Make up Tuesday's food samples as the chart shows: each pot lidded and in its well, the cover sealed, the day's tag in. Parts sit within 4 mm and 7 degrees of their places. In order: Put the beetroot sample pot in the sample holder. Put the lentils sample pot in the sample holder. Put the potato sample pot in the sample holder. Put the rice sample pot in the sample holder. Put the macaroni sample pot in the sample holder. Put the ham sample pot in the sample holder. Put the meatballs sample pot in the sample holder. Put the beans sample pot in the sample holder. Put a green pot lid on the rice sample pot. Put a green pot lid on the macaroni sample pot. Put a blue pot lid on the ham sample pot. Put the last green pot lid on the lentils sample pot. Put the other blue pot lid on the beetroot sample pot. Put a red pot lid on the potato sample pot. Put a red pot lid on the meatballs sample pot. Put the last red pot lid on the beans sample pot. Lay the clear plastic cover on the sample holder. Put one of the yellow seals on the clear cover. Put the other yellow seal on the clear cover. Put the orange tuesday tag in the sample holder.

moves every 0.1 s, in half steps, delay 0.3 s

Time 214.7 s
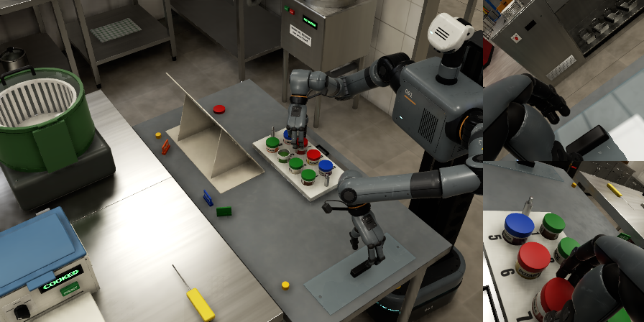C543 R543818614511599497467501406044t517516624i526576625m506577625r486543557e594818693 L577816482499600499444501583050t516487623i527420625m506420625r487460566e646741488

R506502498503500510500
R504504499503500510500
R500506500502500508500
R501506502502500506500
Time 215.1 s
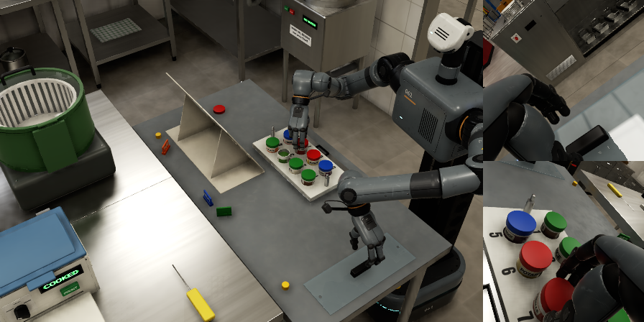C543 R543819613506600499467501406044t517516624i526576625m506577625r486543557e594818694 L577816482499600499444501583050t516487623i527420625m506420625r487460566e646741488

R500508500
R500508500
R500506500
R500506500
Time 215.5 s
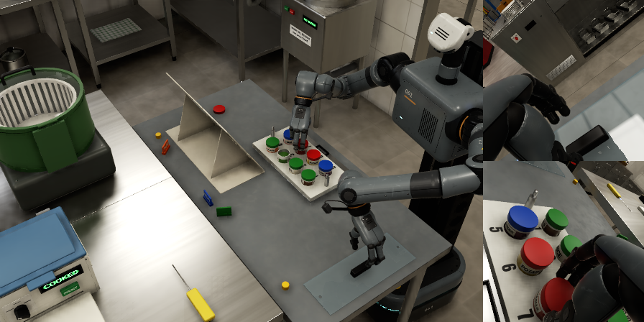C543 R543820614501600500467500406044t517516624i526576625m506577625r486543557e596818695 L577816482499600499444501583050t516487623i527420625m506420625r487460566e646741488

R500508500t500510499
R500508500
hold
hold
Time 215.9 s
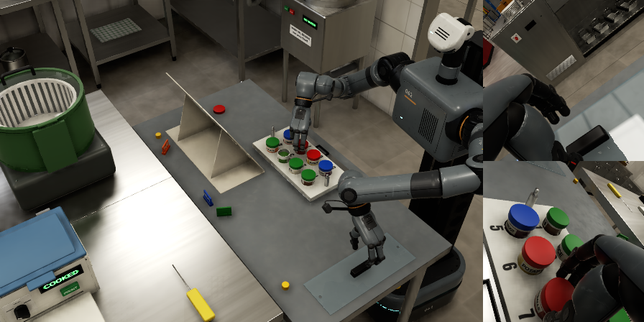C543 R544821613501600500467500406044t517516624i526576625m506576625r486543557e596819696 L577816482499600499444501583050t516487623i527420625m506420625r487460566e646741488

R498500501
hold
hold
R500502500
hold
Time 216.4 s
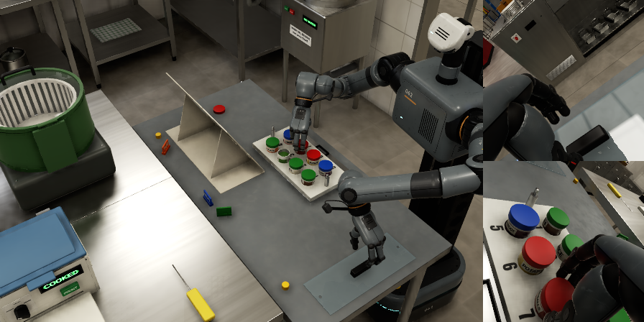C543 R543821613501600500467500406044t517516624i526576625m506577625r486543557e596819696 L577816482499600499444501583050t516487623i527420625m506420625r487460566e646741488

hold
Rt500507499i500498499m500496499
Rt500502500i500499500m500499500
Rt500499500i500501500m500501500
Rt500499500i500502500m500502500
Rt500498500i500502500m500502500
Rt500497500i500503500m500503500
Rt500494500i501506500m500505500r500499502
Rt500496500r500499505
Rt500498500r500499505
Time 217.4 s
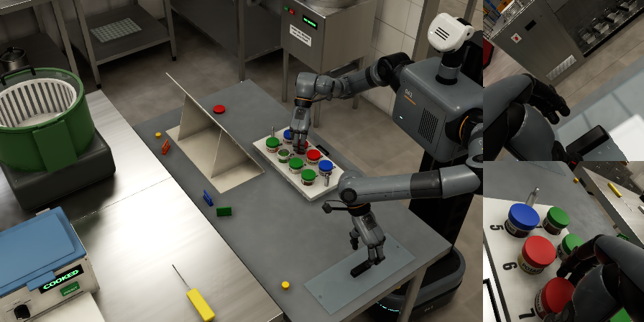C543 R543821613501600500467501406048t517514624i526578625m506579625r486543557e596819696 L577816482499600499444501583050t516487623i527420625m506420625r487460566e646741488

Ri500501500r500499506
R500494500r500499505
R500474500r500499504
R497454503
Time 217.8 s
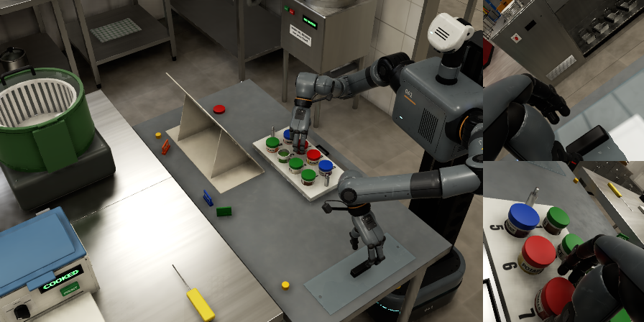C543 R543821613501600500467501406057t516509624i527584625m506583625r487541561e597819696 L577816482499600499444501583050t516487623i527420625m506420625r487460566e646741488

R488440511502504499500r500500501
R475440525502508499500r500500501
R455462543500516500500
R438486557500522500500t500497500i500503500m500504500
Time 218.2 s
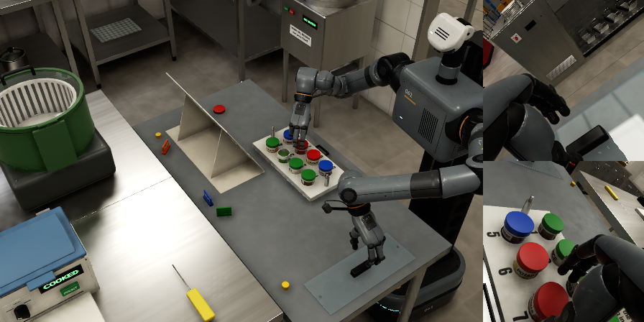C543 R543814614501600500466501406057t516510624i527584625m506583625r487540566e594817695 L577816482499600499444501583050t516487623i527420625m506420625r487460566e646741488

R432500563500524500500
R429502562500524500500m500503500
R429500562500524500500
R429498562501524502500
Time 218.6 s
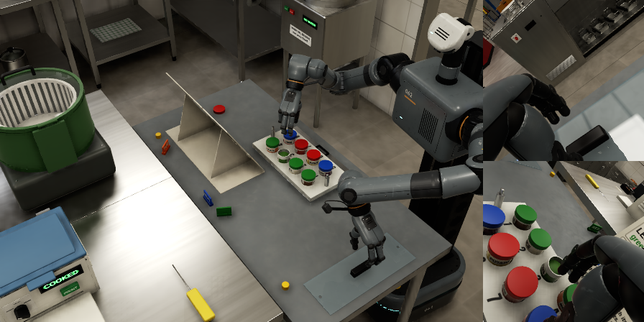C543 R532808624502600500454501411060t516508624i527585625m506585625r487540567e590813696 L577816482499600499444501583050t516487623i527420625m506420625r487460566e646741488

R430498564502524501500
R432500565502524501500
R428500566501526502500
R428502564501524502500
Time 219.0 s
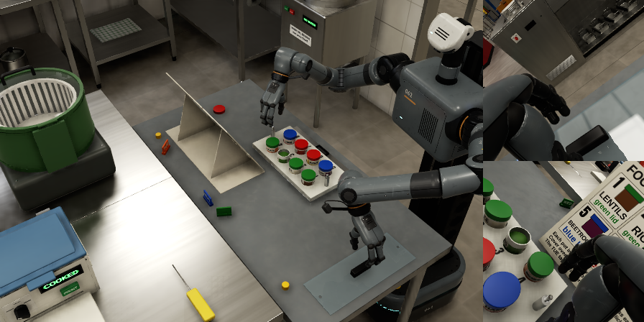C543 R517808637502600500439501420063t516507624i527586625m506587625r487540567e589811698 L577816482499600499444501583050t516487623i527420625m506420625r487460566e646741488

R432502563501524502500
R435500560501524502500
R433500561501524502500
R431500559502524501500
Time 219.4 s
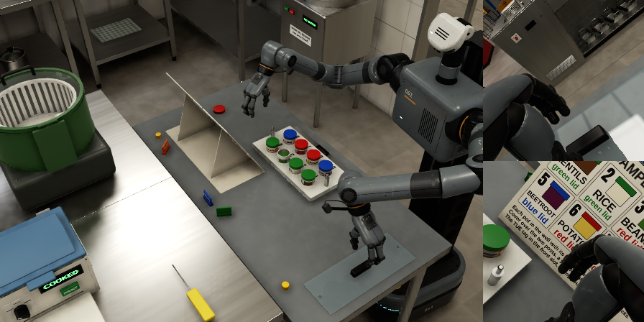C543 R502808651502600500426501433063t516507624i527586625m506587625r487540567e587808699 L577816482499600499444501583050t516487623i527420625m506420625r487460566e646741488

R433502559502524501500
R434500556501524502500
R433498559501524502500
R431498561501524502500
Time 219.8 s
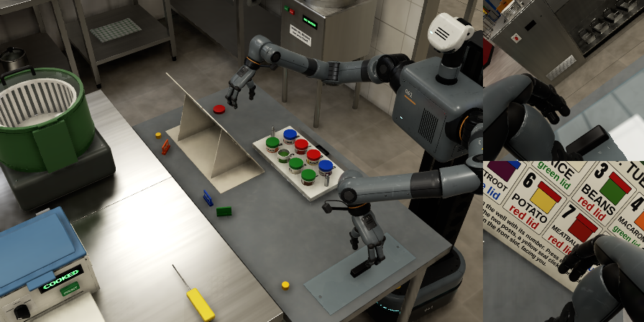C543 R488808664502600500415501447063t516507624i527586625m506587625r487540567e582803698 L577816482499600499444501583050t516487623i527420625m506420625r487460566e646741488

R431504559502526501500
R435516554503524503500
R450546540501516504500
R469570524501508502500
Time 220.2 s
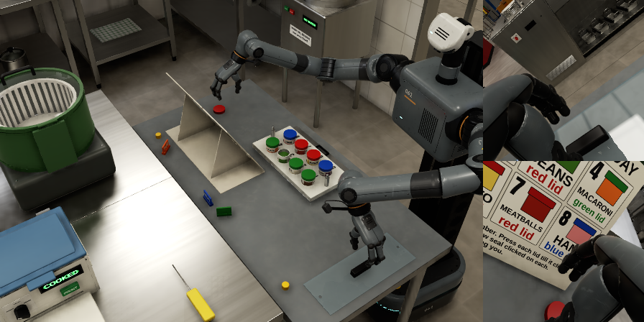C543 R474808677502600500407501463063t516507624i527586625m506587625r487540567e576797696 L577816482499600499444501583050t516487623i527420625m506420625r487460566e646741488

R484578510
R495570503501502502500
R500556500
R502542499
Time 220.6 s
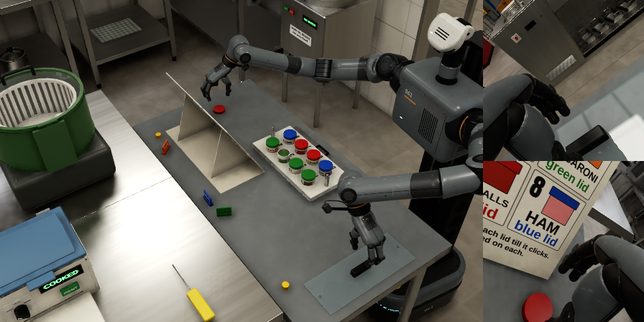C543 R464819685501600500404501473063t516507624i527586625m506587625r487540567e571795692 L577816482499600499444501583050t516487623i527420625m506420625r487460566e646741488

R504528499
R504520499
R502512499
R500508500
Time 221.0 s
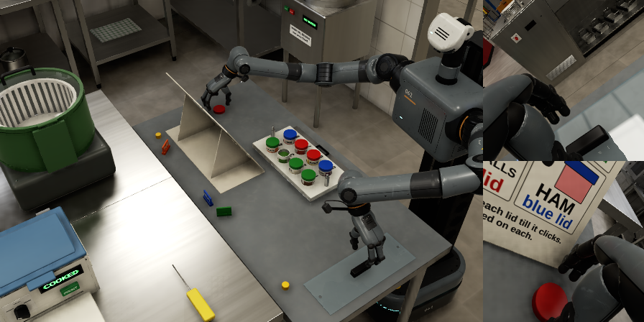C543 R464830685501600500404501473063t516507624i527586625m506587625r487540567e573799691 L577816482499600499444501583050t516487623i527420625m506420625r487460566e646741488

R500504500
hold
hold
Ri500499500m500499500
